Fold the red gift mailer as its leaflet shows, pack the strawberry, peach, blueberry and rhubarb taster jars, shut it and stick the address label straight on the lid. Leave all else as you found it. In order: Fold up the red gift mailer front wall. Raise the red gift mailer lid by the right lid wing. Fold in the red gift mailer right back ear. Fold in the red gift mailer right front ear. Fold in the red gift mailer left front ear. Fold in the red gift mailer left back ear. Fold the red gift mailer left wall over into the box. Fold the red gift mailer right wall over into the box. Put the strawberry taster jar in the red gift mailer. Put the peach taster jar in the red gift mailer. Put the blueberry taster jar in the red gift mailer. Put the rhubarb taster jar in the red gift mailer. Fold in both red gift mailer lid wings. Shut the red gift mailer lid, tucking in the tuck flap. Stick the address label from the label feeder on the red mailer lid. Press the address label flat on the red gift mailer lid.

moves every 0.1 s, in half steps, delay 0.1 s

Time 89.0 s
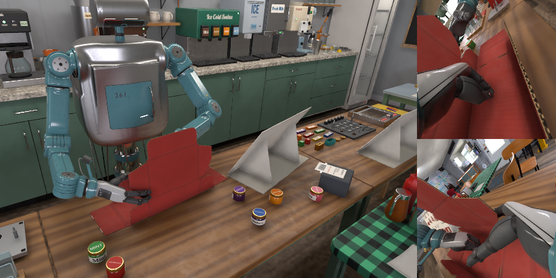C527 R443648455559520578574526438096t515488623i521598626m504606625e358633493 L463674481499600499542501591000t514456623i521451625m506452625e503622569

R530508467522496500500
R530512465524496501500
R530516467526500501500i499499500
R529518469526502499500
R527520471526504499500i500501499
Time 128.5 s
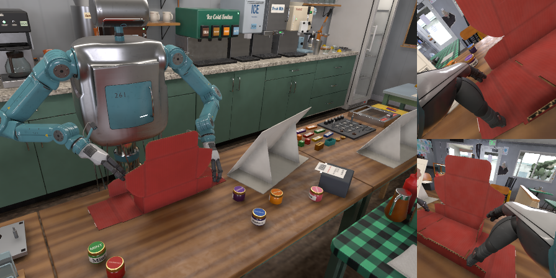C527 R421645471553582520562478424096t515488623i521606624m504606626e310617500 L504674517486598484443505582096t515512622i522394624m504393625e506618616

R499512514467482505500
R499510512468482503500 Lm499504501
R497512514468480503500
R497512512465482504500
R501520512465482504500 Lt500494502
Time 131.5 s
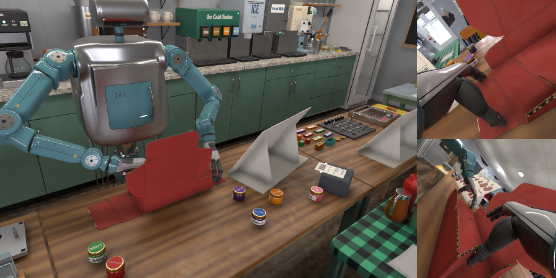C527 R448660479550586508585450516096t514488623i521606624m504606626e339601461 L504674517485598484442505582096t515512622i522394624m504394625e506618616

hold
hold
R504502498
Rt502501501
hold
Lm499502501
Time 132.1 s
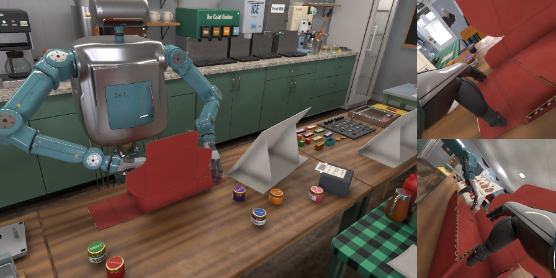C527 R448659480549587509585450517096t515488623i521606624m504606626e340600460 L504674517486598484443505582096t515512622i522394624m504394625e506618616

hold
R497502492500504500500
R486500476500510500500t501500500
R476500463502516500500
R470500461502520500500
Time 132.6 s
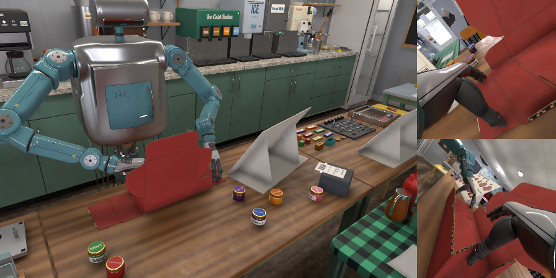C527 R446659477550586507586450513096t516489623i521606624m504606626e338601461 L504674517486598484443505582096t515512622i522394624m504394625e506618616

R467496466500520500500
R463486474500518502500t499499500
R470484481500514502500
R485492488
hold
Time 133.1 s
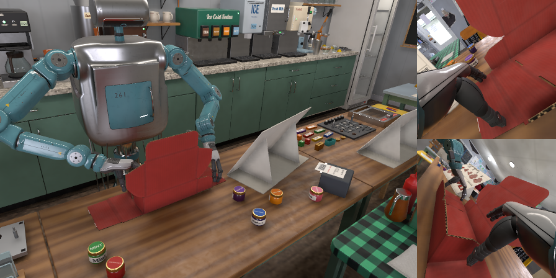C527 R437657470550587500587450499096t515488623i521606624m504606626e326603468 L504674517486598484443505582096t515512622i522394624m504394625e506618616

hold
hold
hold
hold
hold
Lm499502502
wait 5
Lm499501501
hold
hold
Lm498501500
hold
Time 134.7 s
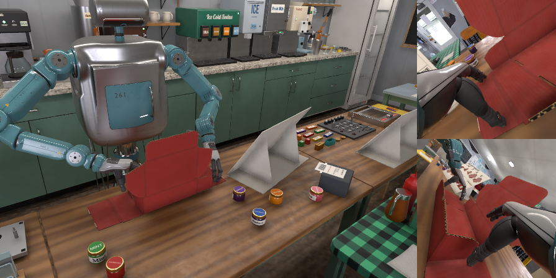C527 R437657470550587500587450500096t515488623i521606624m504606626e325603469 L504674517486598483442506582096t515512622i522394624m504394626e505618616

hold
hold
hold
hold
Lm499502501
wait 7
Lm499502502
hold
hold
hold
hold
hold
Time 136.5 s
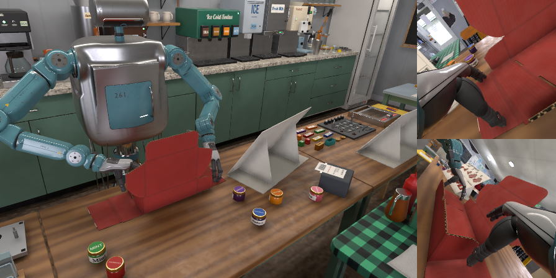C527 R437657470550587500587450500096t515488623i521606624m504606626e325603469 L504674517486598484442505582096t515512622i522394624m504394626e506618616

R501484506505510507500t500505501i500495501m500495499
R501466514508520515500t500506502i500496501m500498500
R500454516512524519500t500501500i500497501m500499500
R501456514512524519500t500504500i500494500m500495500 Lm499502501
R500468516512524517500t500505500i500494500m500489500
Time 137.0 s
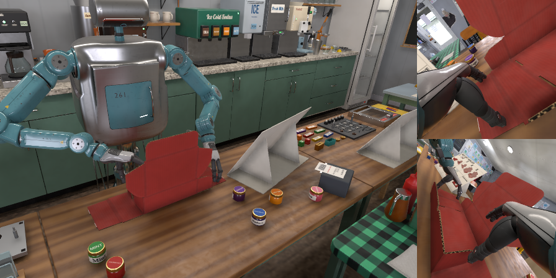C527 R436650472541591500590460485096t515492624i521601625m504604625e323607473 L504674517486598484442505582096t515512622i522394624m504394626e506618616

R502484522512526515500t500508500i500494499m500488500
R503496526513528511500i500496500m500495500 Lm499502500
R503504530513528509500t500507500i500495500m500495500
R503508530513528509500t500506500i500494500m500495500
R503508530513530509500t500506500i500493500m500495500
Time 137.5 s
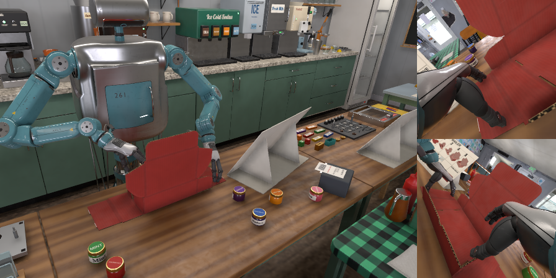C527 R436647479530595502587473459074t515502624i521591625m504591625e327615478 L504674517485598484442505582096t515512622i522394624m504393625e506618616

R503508530513530509500t500506500i500495500m500495500
R503508530513528509500t500505500i500495500m500495500
R503508530513528511500t500505500i500495500m500495500 Lm498502502
R503508532513528511500t500505500i500495500m500495500
R503510532513528509500t500505500i500495500m500495500
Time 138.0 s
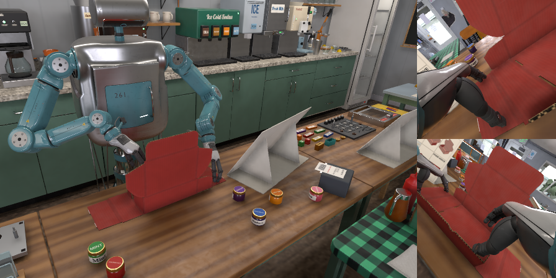C527 R436649488523597507575487435057t515510624i521582625m504583625e335626487 L504674517486598484443505582096t515512622i522394624m504393625e506618616

R505516529513526507500t500504500i500495500m500495500
R508540519512520505500t500504500i500496500m500496500e517518530 Lt498494501
R511564511508514503500t500501500i500499500m500499500
R512576505506512501500t500507500i500496500m500498500 Lm499502501
R510572505506510501500t500501500i500499500m500499500
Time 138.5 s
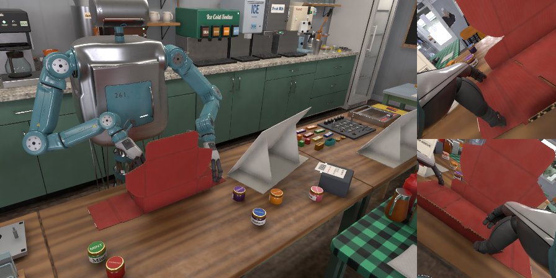C527 R437658494521597512562497421046t515516624i521577625m504577625e341632496 L504674517486598484443505582096t515512622i522394624m504393625e506618616

R506546503504506500500t500503500i500497500m500498500
R504518500t500499500i500501500m499500500
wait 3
Rm501500500
Lt499494501
R502500496
Lm499503501
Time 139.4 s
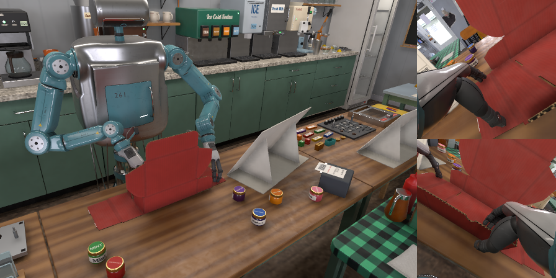C527 R438666494521597514559498419043t515518624i521576625m504576625e341633500 L504674517486598484442505582096t515512622i522394624m504393625e506618616

hold
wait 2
Rt500505500i500495500m500495500
Lm499503502
Ri500495500m500495500
Rt500504500i500495500m500495500
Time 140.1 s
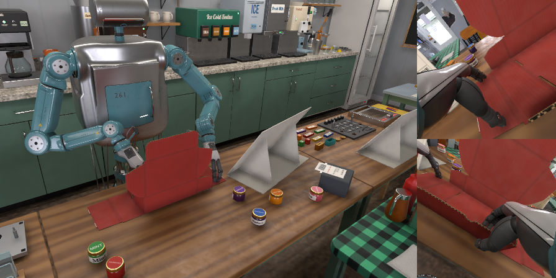C527 R438666494521597513559498419035t515522624i521571625m504571625e341633500 L504674517486598484442505582096t515512622i522394624m504393625e506618616

Rt500504500i500495500m500495500
Rt500504500i500495500m500495500
Rt500504500i500495500m500495500
Rt500504500i500495500m500495500
Rt500504500i500495500m500495500
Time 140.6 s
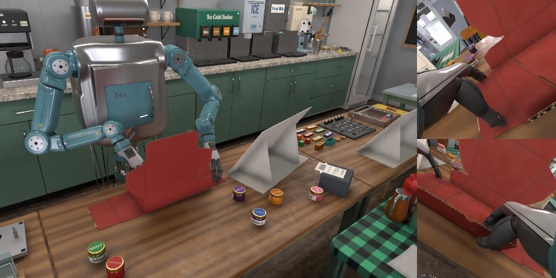C527 R438666494521597513559498419022t516527624i521564625m504564625e341633500 L504674517486598484442505582096t515512622i522394624m504393626e506618616

Rt500505500i500495500m500495500 Lm499503501
Rt500505500i500495500m500495500
Rt499505500i500494500m500495500
Rt499505500i500494500m500495500
Rt500505500i500494500m500495500
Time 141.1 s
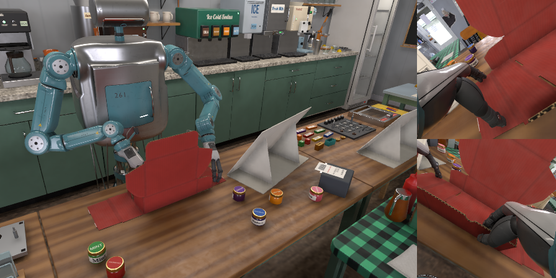C527 R438666494521597514559498419007t515534624i521556626m505556625e341633500 L504674517486598484442505582096t515512622i522394624m504393625e506618616

Rt500505500m500495500
Rt500501499i500498499m500500499
Rt501512495i499491496m500497497 Lm498504501
Rt503523490i498485493m500493496
Rt504529487i498481491m500491496
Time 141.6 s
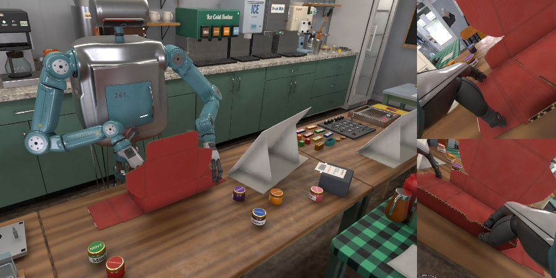C527 R438666494521597514559498419000t515538624i521551625m504552624e341633500 L504674517486598484442505582096t515512622i522394624m504393625e506618616

Rt504527488i500481491
hold
Lm499504501
hold
R502504498
R500506500
R500508500
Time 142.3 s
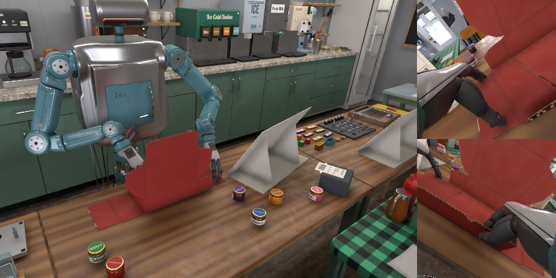C527 R438666494522597513559498419000t515539624i520551625m504552625e341633500 L504674517486598484443505582096t515512622i522394624m504393625e506618616

R500510500
hold
Lm499504502
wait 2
Lt498494502
Rt503527488
hold
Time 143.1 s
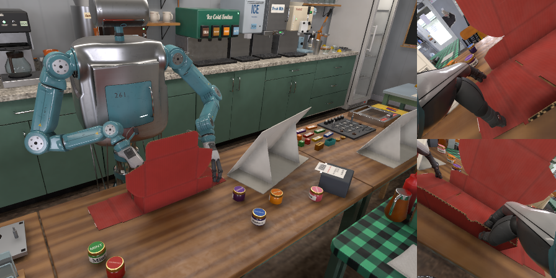C527 R438666494522597513559498419000t515539624i520550625m504552625e340633500 L504674517486598484442505582096t515512622i522394624m504394625e506618616

hold
hold
Lt498494501
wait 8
Rt502527488
hold
hold
Lm498503501
L499516506
L501490506
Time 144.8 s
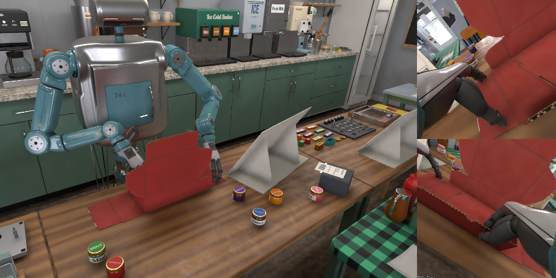C527 R438666494522597513559498419000t515539624i520551625m504552625e340633500 L504674517486598484442505582096t515511623i522394624m504393625e506618616

L499470508498504498500t498497500e515480514
R500510500 L491458509493512493500t500502500m500502500
L483462512489518489500t501505500m501499499
L478470514486522484500t502504500m502498499
L478474518486526484500
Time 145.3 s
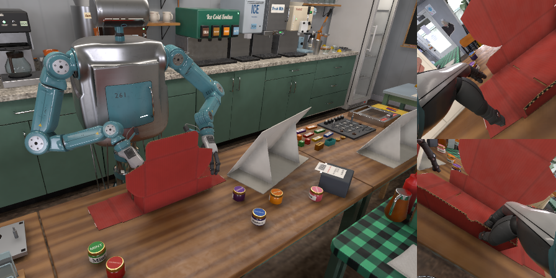C527 R438666494522597513559498419000t515539624i520550625m504551624e340633500 L501666519490597480450512586096t514511623i522394624m503395626e508613620

L478474518486526484500m501499500
L478474518486526484500m500499500
L476476518486526482500
L469484513486526484500
L458496502481524486500
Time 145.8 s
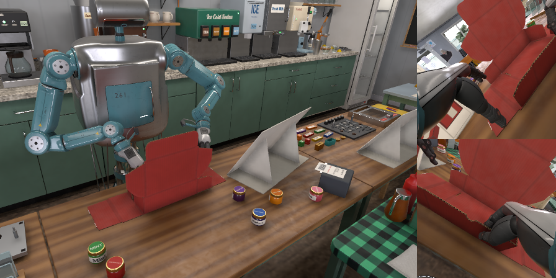C527 R438666494522597513559498419000t515539624i520551625m504551624e340633500 L496659524499595469475530592096t515512623i522394624m504394625e509605629

L448504493479522486500
L445508490477520486500
L445508484481518488500
L449512471486514495500
L463512466492510499500
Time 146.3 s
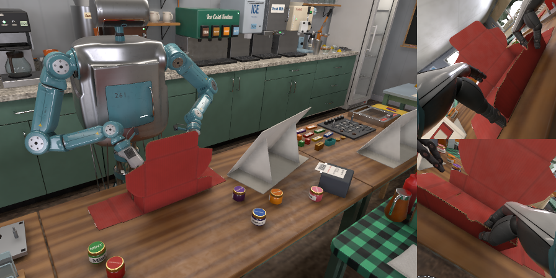C527 R438666494522597513559498419000t515539624i520551625m504551625e340633500 L482660521502588452496548588096t515512623i522394624m504394625e500611633

L482506480
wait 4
Rt501527487
L502502500
hold
hold
hold
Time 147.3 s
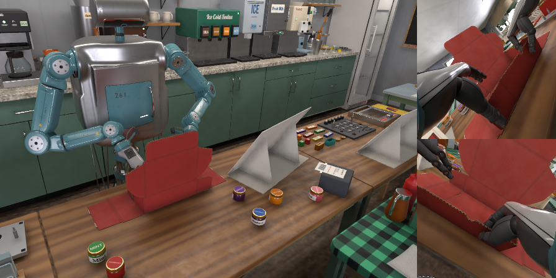C527 R438666494522597513559498419000t514539624i520551625m504552625e340633500 L479661517500587450499550587096t515512623i522394624m504394625e498615630

L510500481498510500500
L518498466498520500500
L518496458500524500500
L512496459502524500500
L506496458500522500500
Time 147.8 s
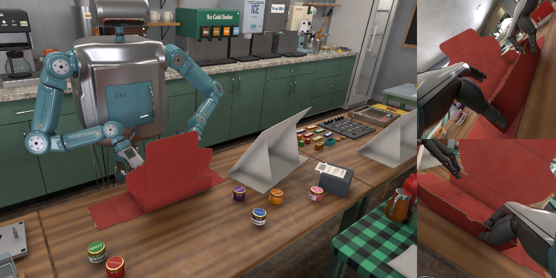C527 R438666494522597513558498419000t514539624i520551625m504552625e340633500 L481661510494586450511550586096t516513623i522394624m504394625e507613623

L500496458500520502500t499499500
L494498459500518500500
L490498459500516500500
L482498460500516500500t498498501
L476498463500514500500
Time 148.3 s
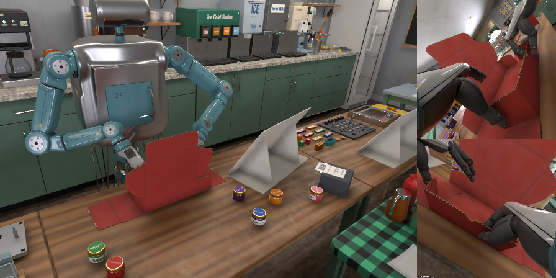C527 R438666494522597513558498419000t514539624i520551625m504552625e340633500 L479660500486587452524550583096t516514622i522394624m504394625e518608608

L469498467
L467500470t499497501
L462502478
L463502484t500497501
L475500491
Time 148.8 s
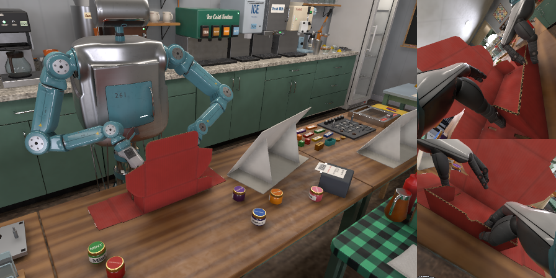C527 R438666494522597513559498419000t514539624i520551625m504552625e340633500 L471660493484587453528550582096t514512623i522394624m504394625e518611598

hold
L498500500t502499501
hold
hold
hold
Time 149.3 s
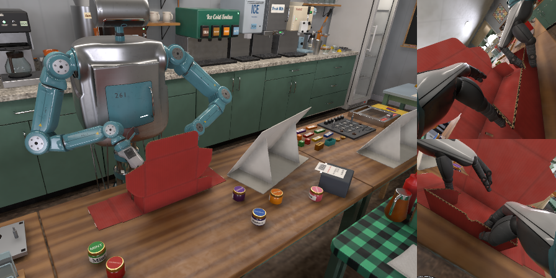C527 R438666494522597513559498419000t514539624i520551625m504552625e340633500 L469660492484587453528550582096t514511623i522394624m504394625e516613597

Lt502500501
hold
L498502500
hold
Lt501501500
hold
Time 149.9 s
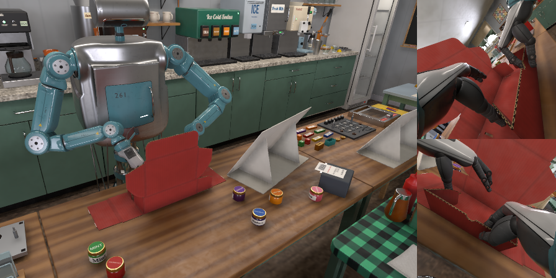C527 R438666494522597513559498419000t514539624i520551625m504552625e340633500 L468660492484587453528550582096t515511623i522394624m504394625e516613597

hold
L519500506
L537498514
L544496521
L540494524502496500500
L535488528504490498500t499500500
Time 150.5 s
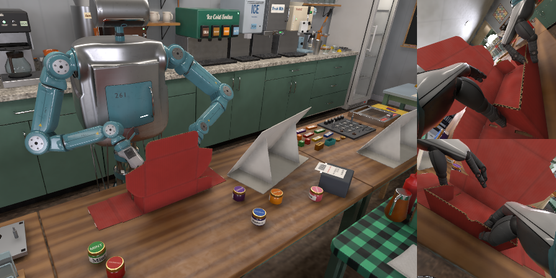C527 R438666494522597513559498419000t514539624i520551625m504552625e340633500 L474660495484587453528550582096t516512623i522394624m504394625e519609599

L529486527506484499500t499500500e505482533
L518490516
hold
hold
hold
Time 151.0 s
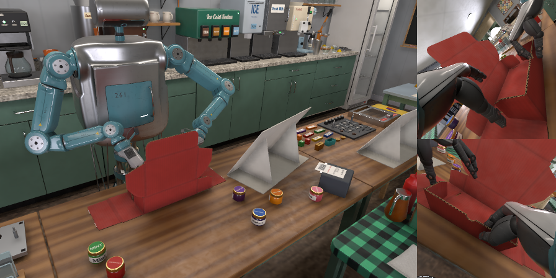C527 R438666494522597513559498419000t514539624i520551625m504551625e340633500 L480657500488588454522547585096t515512623i522394624m504394625e520605605

hold
L521496508511496507500
L540492518520492516500
L552490526526490521500
L552490526526490521500
L552490526526490521500
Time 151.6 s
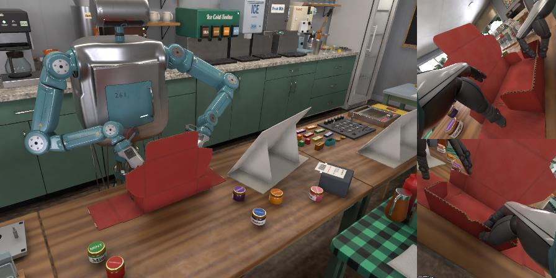C527 R438666494522597513559498419000t514539624i520551625m504552625e340633500 L487656503482591464514539591096t515512623i522394624m504394625e526597605

L550492523526490521500
L546498517522488524500
L537504510517488526500
L525508507514490524500
L528508505512490517500
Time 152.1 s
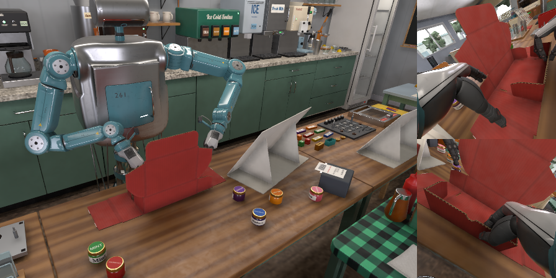C527 R438666494522597513559498419000t514539624i520551625m504552625e340633501 L498655509466592480499521598096t515512623i522394624m504394625e532579601

L530508505511490513500e512434445
L533508508511490513500e505450456
L531510511514490518500e501472470
L533512508516488520500e500486478
L527518493518486522500
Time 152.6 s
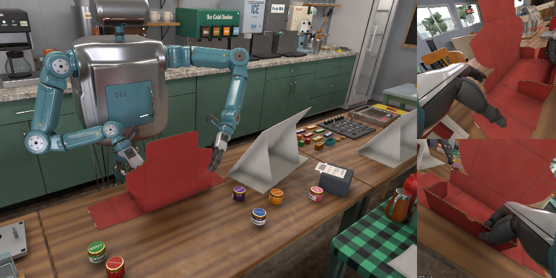C527 R438666494522597513559498419000t514539624i520551625m504552625e340633501 L505656511454588485488511599096t515512623i522394624m504394625e535565589

L519522476518482524500
L508526463516482522500e495518449
L498530462512486517500
L483534466507492511500e493540471
L471536473
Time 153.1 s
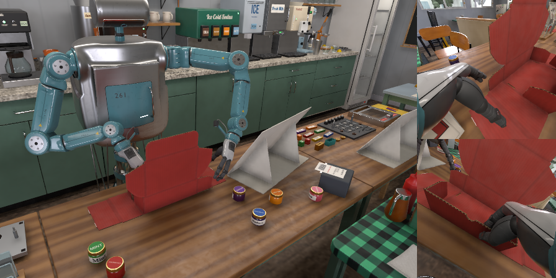C527 R438666494522597513559498419000t514539624i520551625m504552625e340634500 L508662505440579490475493596096t515512623i522394624m504394625e534567578

L477524486
hold
hold
L500502500
hold
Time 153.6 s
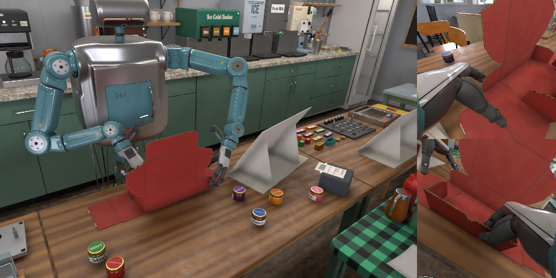C527 R438666494522597513559498419000t514539624i520551625m504552625e340633500 L504667502439578490473492596096t515512623i522394624m504394625e533573576

hold
L494500515498504500500
L489500531494510497500
L482500536492514497500
L479500532492514499500
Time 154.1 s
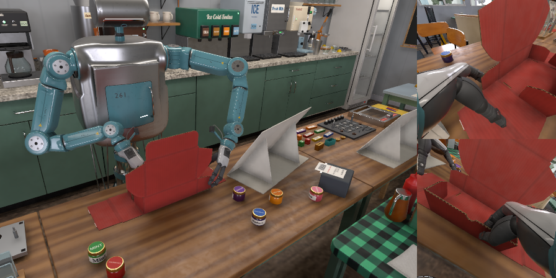C527 R438666494522597513559498419000t514539624i520551625m504552625e340633500 L503667505439579490476494597096t515512623i522394624m504394625e533574579

L473500527492512499500
L467500523492512499500
L460498516496512500500
L459498508498512500500
L458498500500512500500
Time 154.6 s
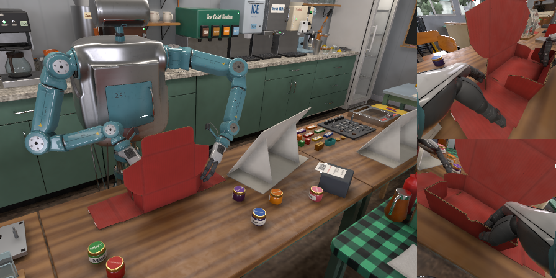C527 R438666494522597513559498419000t514539624i520551625m504552625e340633500 L495667512439579492487500599096t515512623i521393624m504394625e534576585

L458498494500510502500i501502501
L461498486500508500500
L464498480
L469500473
L475500469
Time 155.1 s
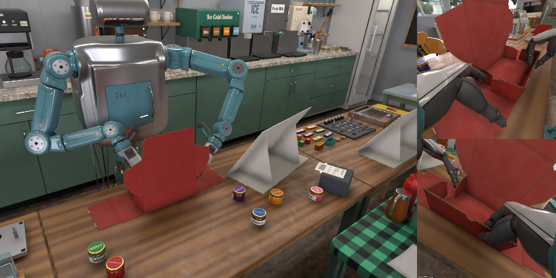C527 R438666494522597513559498419000t514539624i520551625m504552625e340633500 L485666510439579497495500600096t515512623i521395625m504394625e533577581

L484502478i501499500
hold
Li501498499
hold
Li500496499
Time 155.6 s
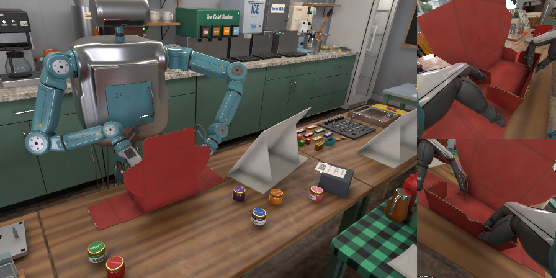C527 R438666494522597513559498419000t514539624i520551625m504552625e340633500 L482666506439579497495500600096t515512623i521397625m504394625e532579578

hold
Li500494498
hold
hold
L511500509
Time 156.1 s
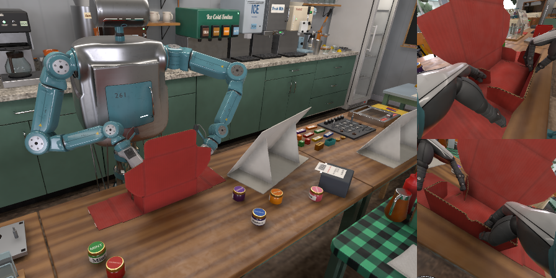C527 R438666494522597513559498419000t514539624i520551625m504552625e340633500 L482666506439579496495500600096t515512623i522393624m504394625e532579578

L526498525
L539498532i499499500
L545496531498502498500i499500500
L545494527495506493500i500501500
L544490525491510489500i500502501
